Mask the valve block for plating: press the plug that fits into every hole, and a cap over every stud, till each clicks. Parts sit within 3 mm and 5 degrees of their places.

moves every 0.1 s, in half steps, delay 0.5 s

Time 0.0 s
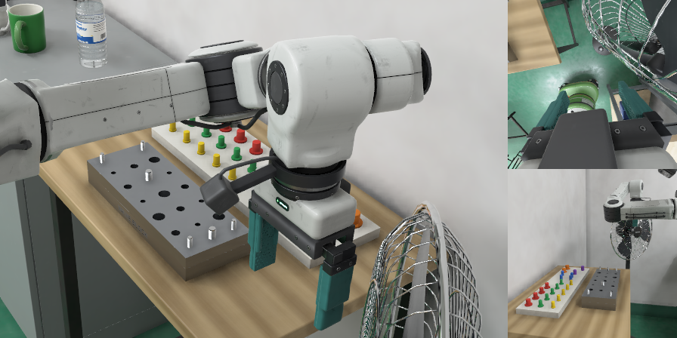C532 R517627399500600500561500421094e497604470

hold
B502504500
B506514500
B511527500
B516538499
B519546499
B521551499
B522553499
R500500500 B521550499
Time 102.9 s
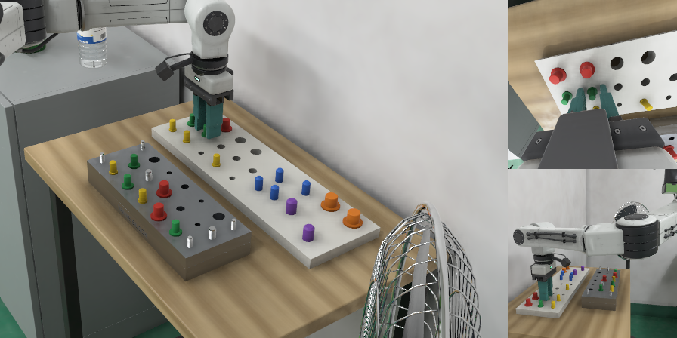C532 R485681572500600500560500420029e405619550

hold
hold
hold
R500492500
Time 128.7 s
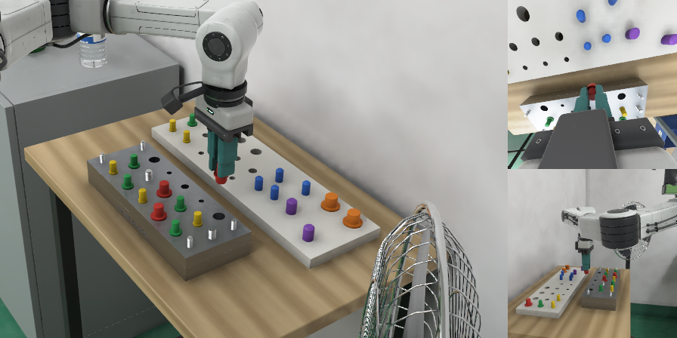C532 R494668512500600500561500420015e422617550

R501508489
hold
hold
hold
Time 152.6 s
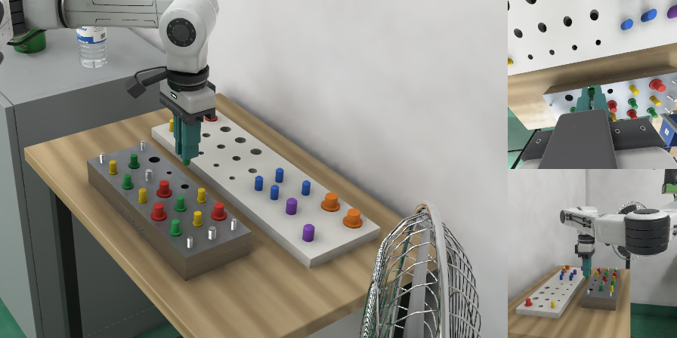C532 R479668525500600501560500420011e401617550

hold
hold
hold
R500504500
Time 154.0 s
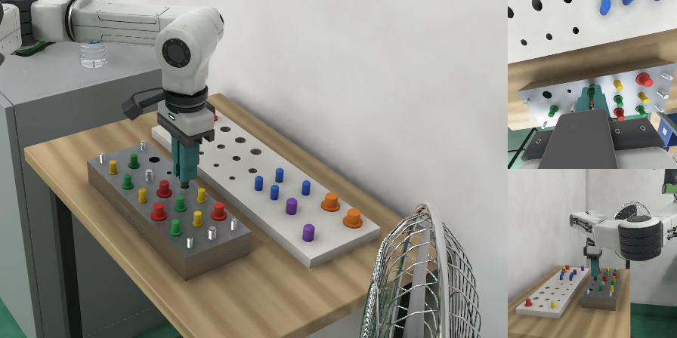C532 R479672517500600500560500420011e404620549

R500510500
R501512499
R500512500e500500500
R500510500
R500508500
R501508501
R501510501
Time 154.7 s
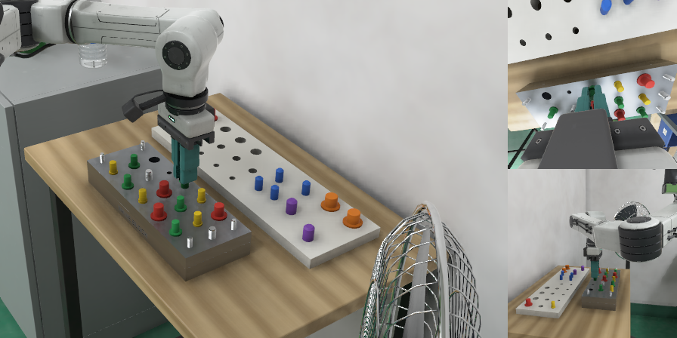C532 R479673517500600500560500420011e404621549

R501512501
hold
hold
hold
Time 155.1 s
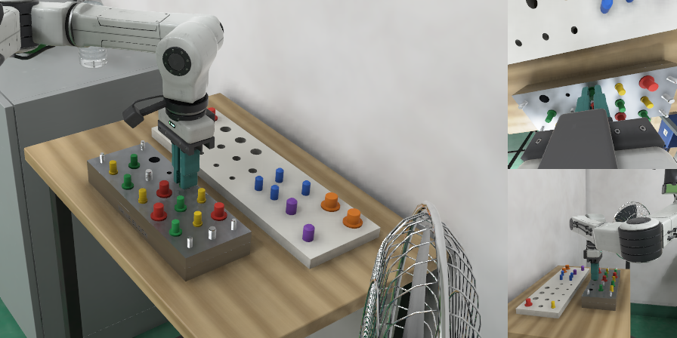C532 R479675517500600500560500420011e404621549

hold
hold
R501510501
R501506501
R501504501
R503502500
R503500500
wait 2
R503498500
R501498499
hold
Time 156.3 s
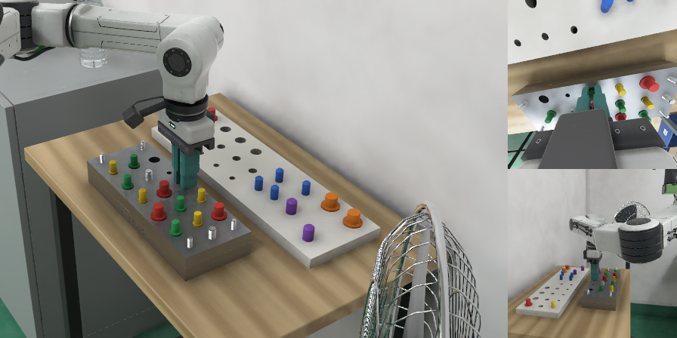C532 R479675517500600500560500420011e404622549

hold
hold
R501496499
hold
hold
hold
hold
R501494499500500500518
hold
hold
hold
hold
R500498500
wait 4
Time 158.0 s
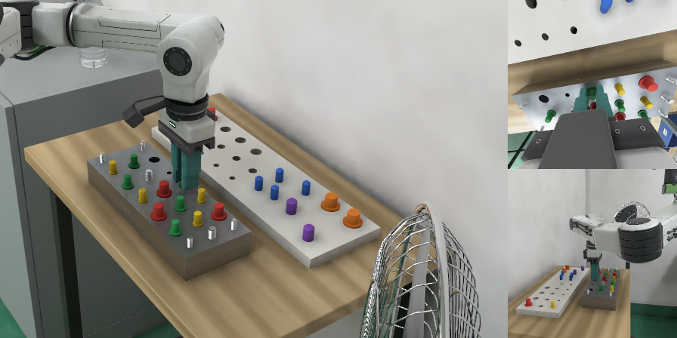C532 R479675517500600500560500420027e404621549

R500494500
R500486500
R498474507
R495466518
R492468539
R489476560e469476501
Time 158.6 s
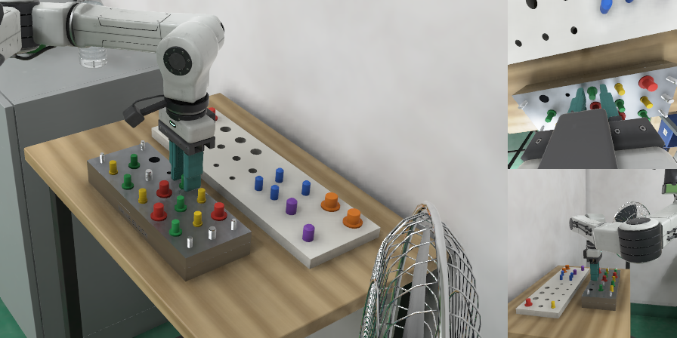C532 R479674517500600500560500420029e404621549

R485488580e459480499
R482496594e456486496
R481500597e461492495
R480502592e469492495
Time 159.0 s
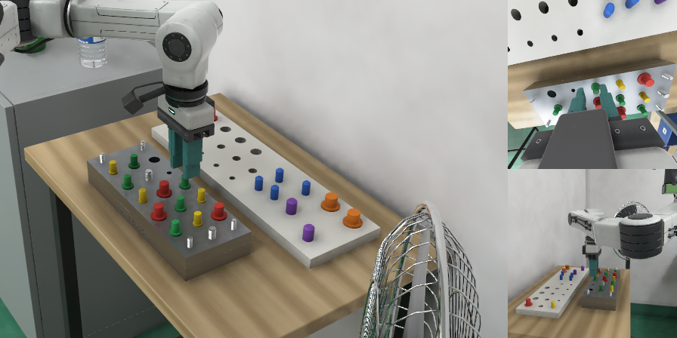C532 R478668521500600500560500420029e402618550

R481502590e475492496
R479498591e479492497
R483498590e489492499
R486502587e494494500
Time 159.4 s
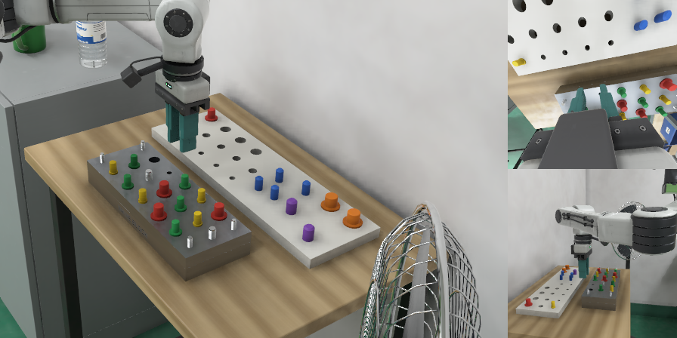C532 R475667540500600500560500420029e394614549

R487514579
R488530564
R490542543
R494544527
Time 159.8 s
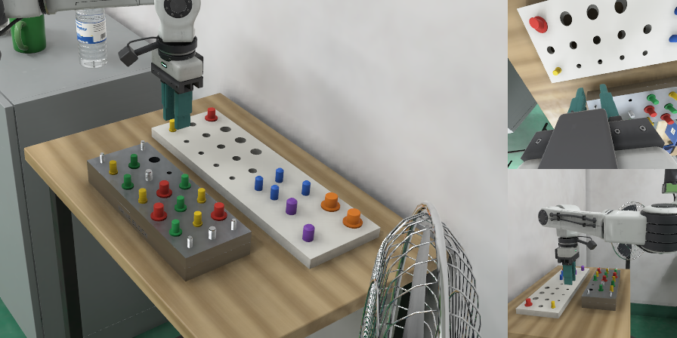C532 R471667559500600499560499420029e390613549

R498540513
R498534504
R499524501
R499516501e499502499
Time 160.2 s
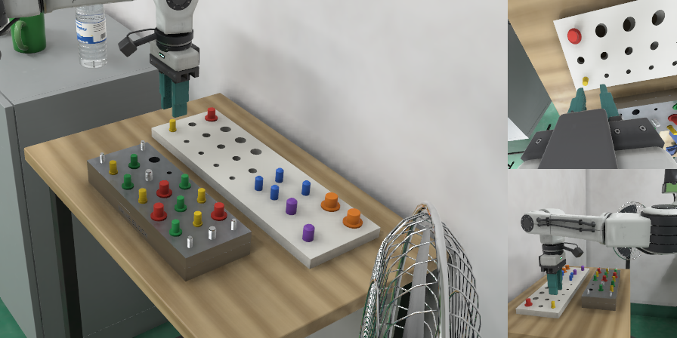C532 R469673573500600499560500420029e390615548

hold
hold
hold
R501502499
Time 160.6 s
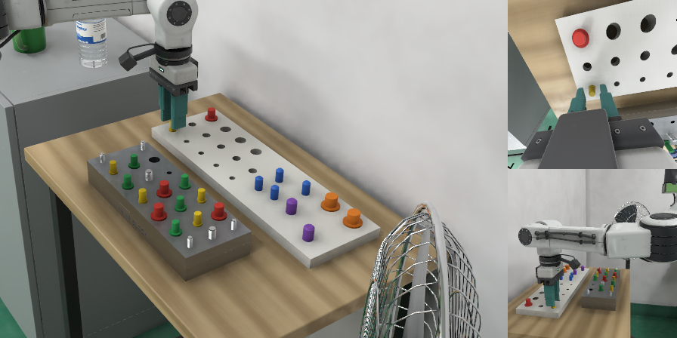C532 R468680575500600500560500420029e391619548

R501502499500500500471
R500502500
hold
hold
hold
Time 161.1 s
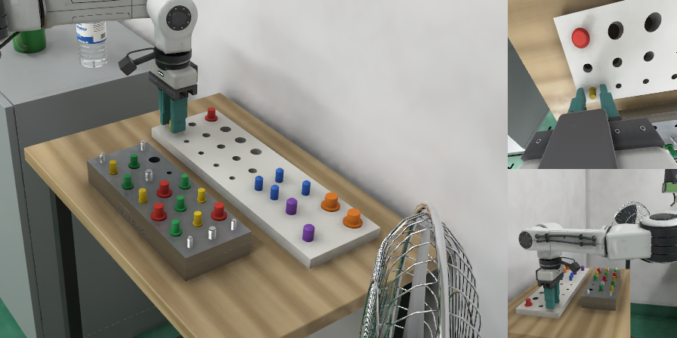C532 R468681575500600500560500420029e391619548

hold
hold
hold
hold
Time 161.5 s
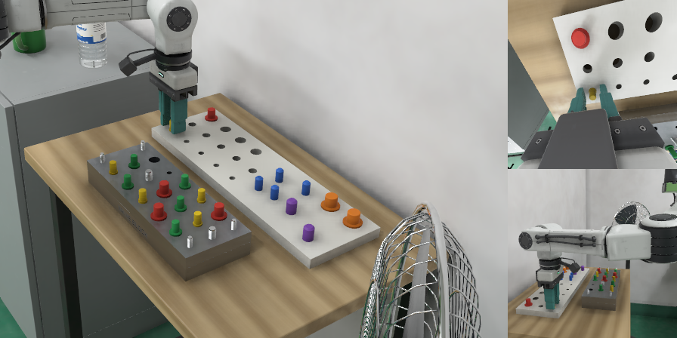C532 R468682575500600500560500420020e391619548

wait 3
R501492499
R501482499
R501468499
R499458496
R500450479
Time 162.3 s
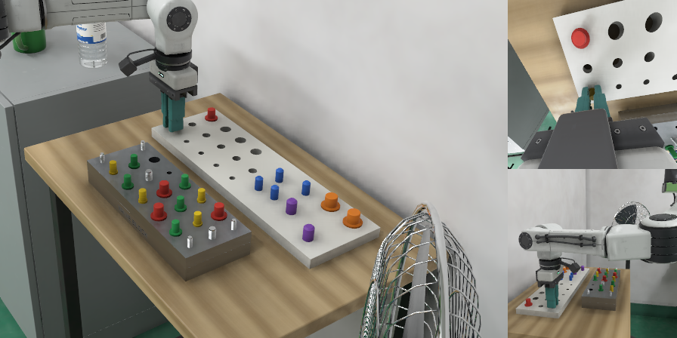C532 R468682575500600500560500420011e391619548

R501450456
R504466427e487484501
R507484403e489494499
R509496390e496506498
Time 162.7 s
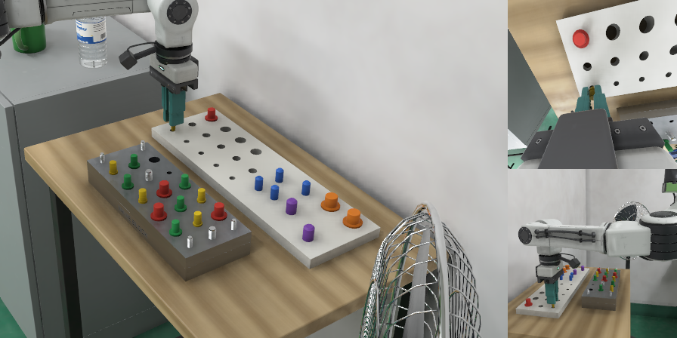C532 R468676575500600500560500420011e390616548

R511498392e504510499
R512500402e511510501
R508500413e513510502
R504500427
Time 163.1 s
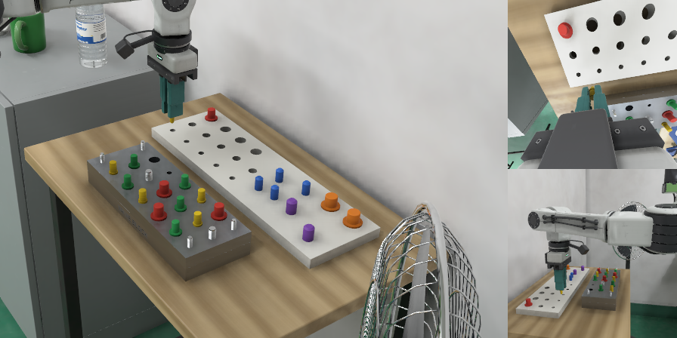C532 R469669560500600501560500420011e388613548

R501500438
R502502451
R502506460
R503510476
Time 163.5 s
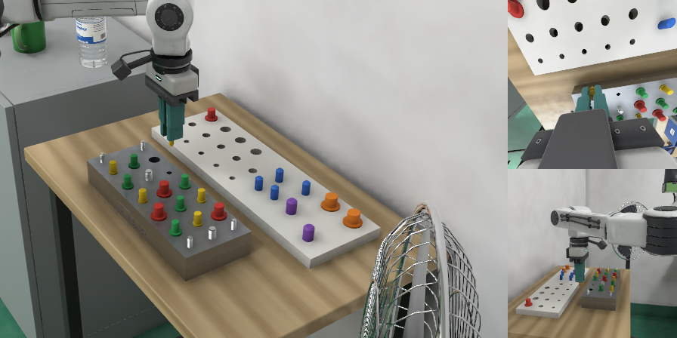C532 R471668540500600500560500420011e390615548

R502510490
hold
hold
R500500500
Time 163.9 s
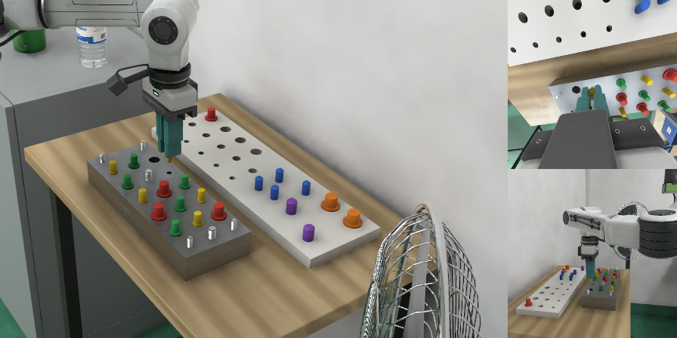C532 R471669529500600500560500420011e392617548

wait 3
R497504500
R497508500
R497508500
R500508500
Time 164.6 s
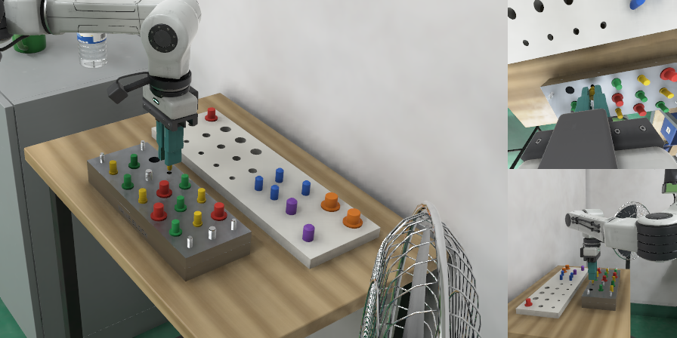C532 R472670527500600500560500420011e393618548

R500508500
R500510500
R500512500
R499514499
R499512499
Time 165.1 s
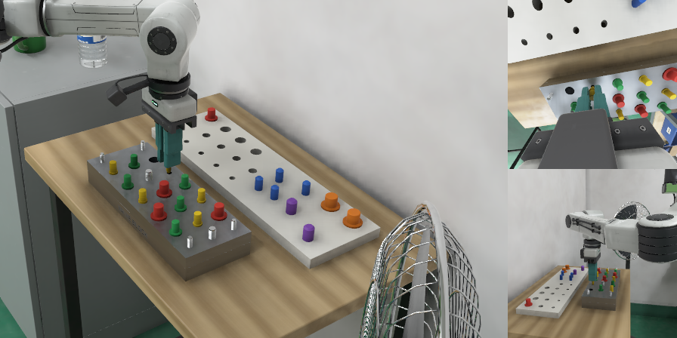C532 R471672527500600500560500420011e392619548

R500508500
R497510500
R497510500
R497512500
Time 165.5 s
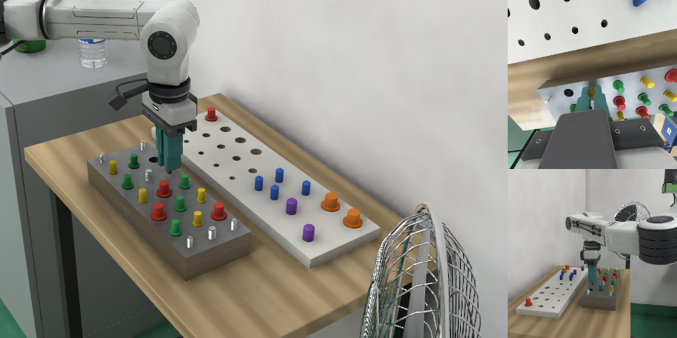C532 R471674527500600500560500420011e392621548

hold
hold
hold
hold
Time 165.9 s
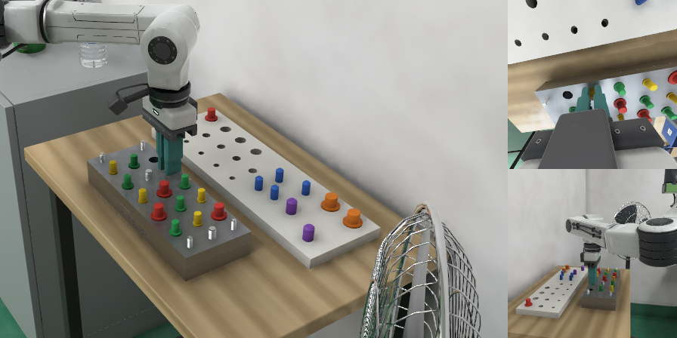C532 R472675527501600500560500420011e392621547

R497508500
R497504500
R497500500e499494501
Re500492503
R499498501
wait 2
R499496501
hold
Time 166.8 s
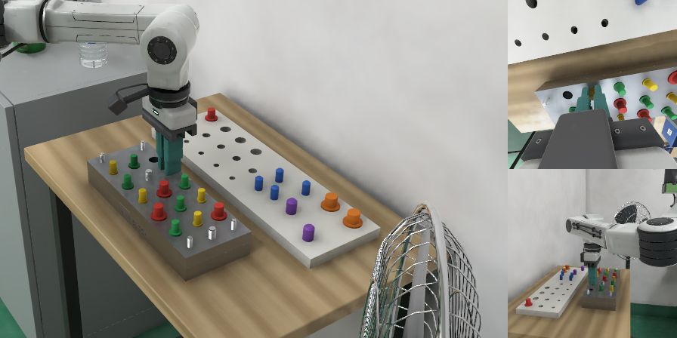C532 R472675527501600500560500420011e392621548

hold
hold
hold
R499496501500500500518
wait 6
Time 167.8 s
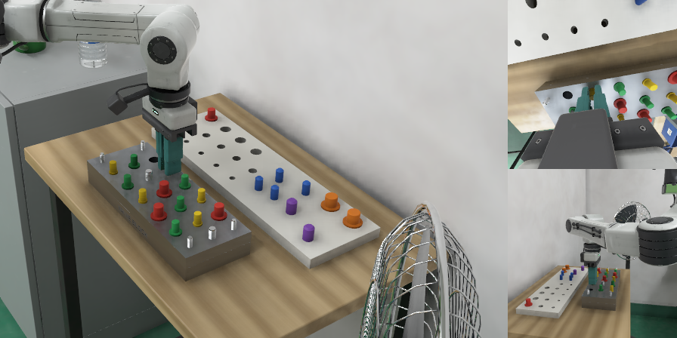C532 R472675527501600500560499420011e392621548

hold
R499492499
R500482500
R504472507
R506470519
R510474539
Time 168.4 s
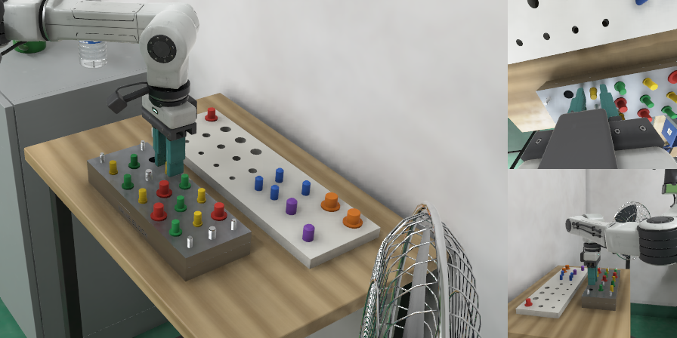C532 R471675528500600500560500420029e392620548

R515480559
R518490578
R517496589e508484503
R521500599e515484505
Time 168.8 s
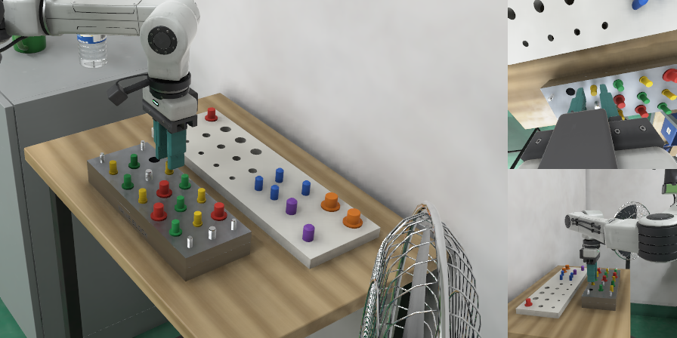C532 R472670529500600500560500420029e392618548

R525500603e525486507
R528502601e534490508
R528502598
R525502598
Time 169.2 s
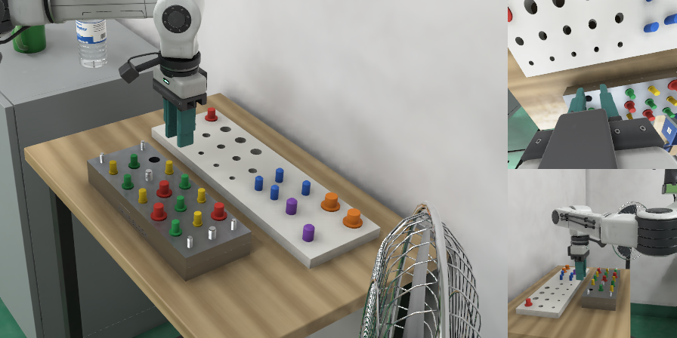C532 R476667545500600499560499420029e394615549

R523502595
R520512586
R517526573
R510540550
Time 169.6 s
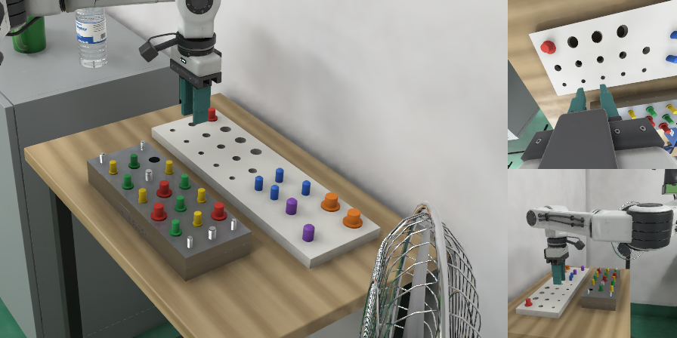C532 R481668566500600499560499420029e400612551

R504548529e519514497
R502546511
R501536504
R500526503
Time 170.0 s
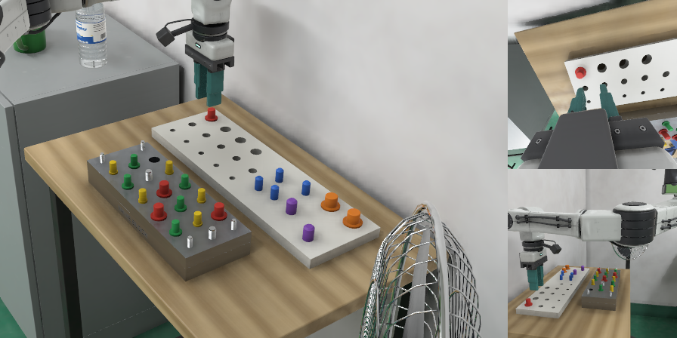C532 R485671584500600499560499420029e410612551

R500516503
hold
hold
hold
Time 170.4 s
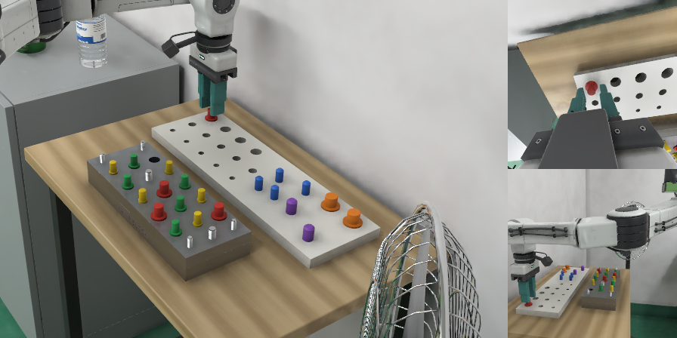C532 R486680588500600499560499420029e413616550

hold
R499496499
R499494499500500500471
hold
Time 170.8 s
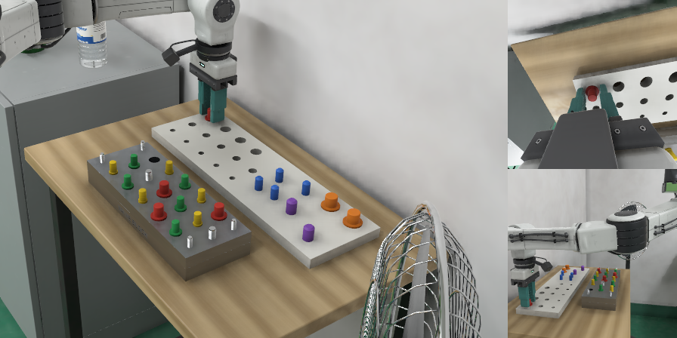C532 R486682588500600500560500420029e413617550

hold
hold
hold
hold
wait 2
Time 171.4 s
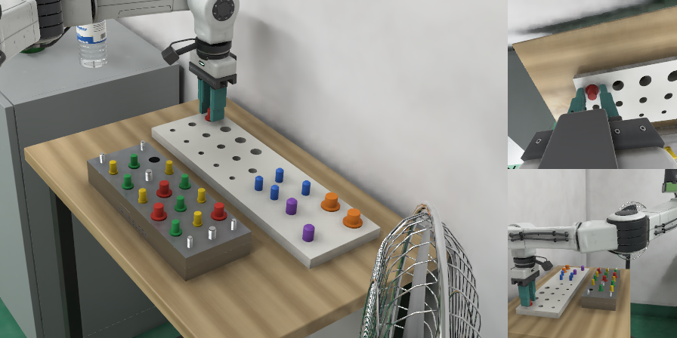C532 R486681588500600500560500420029e413617550

hold
hold
hold
hold
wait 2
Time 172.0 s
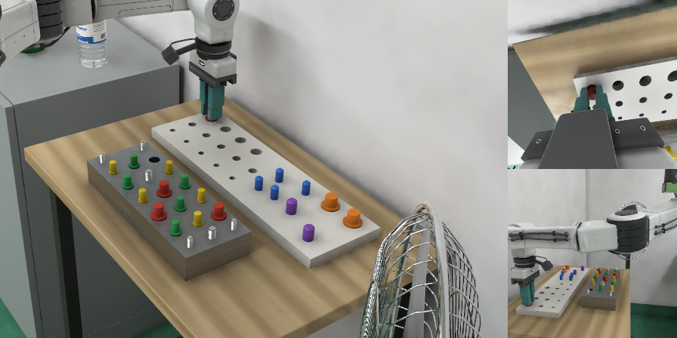C532 R486681588500600500560500420015e413617550

R500492500
R500482500
R499468501
R496458496
R491448481
R484446461
R473462436e448484501
R465484416e439494498
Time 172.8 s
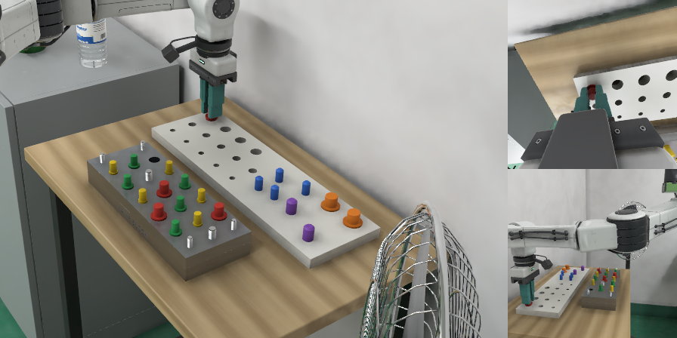C532 R486679588500600500560500420015e413615551

R459494408
R456496405
R456502408
R460504410e451510487
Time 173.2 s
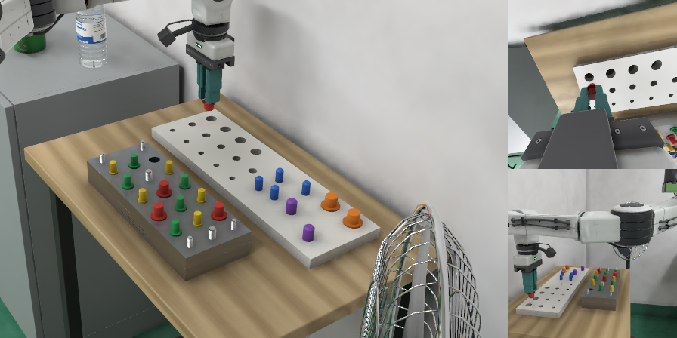C532 R483668583501600500560500420015e405611551

R464504414e461506489
R469502420
R476502431
R479500441
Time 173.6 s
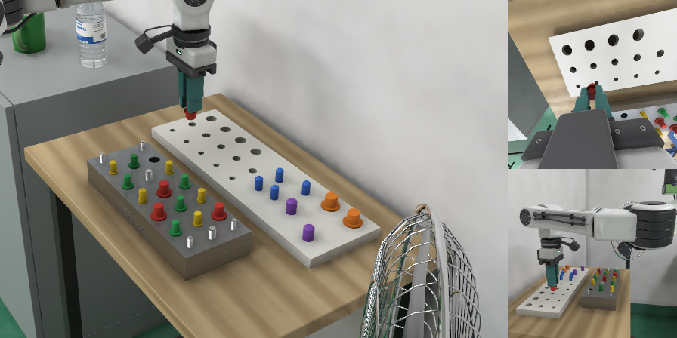C532 R475667564501600501560500420015e392613549

R481504455
R485508468
R491510481
R498510491
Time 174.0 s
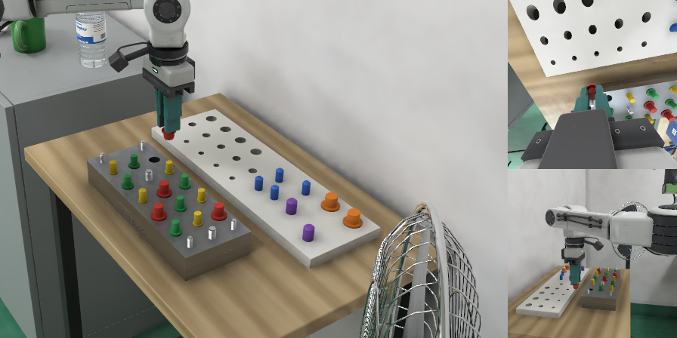C532 R467668547501600500560500420015e385615547

R500506497
hold
hold
R501502499
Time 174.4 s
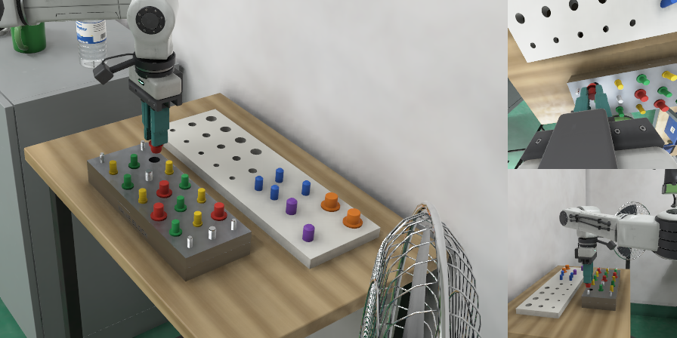C532 R464669538500600500560500420015e382617546

R500504497
hold
hold
hold
hold
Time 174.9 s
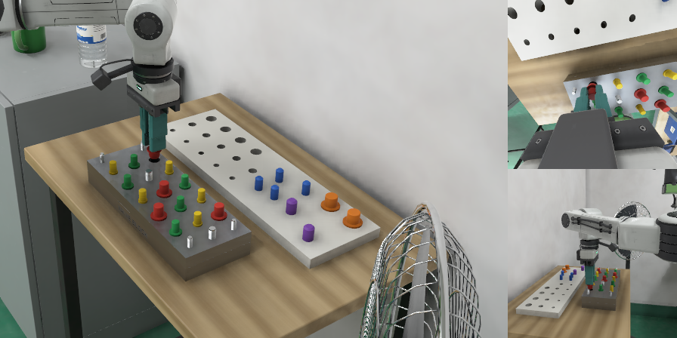C532 R464670537500600500560500420015e382618546

hold
R501500499
R501502499
R501504499
R500506500
R499510499
R499512499
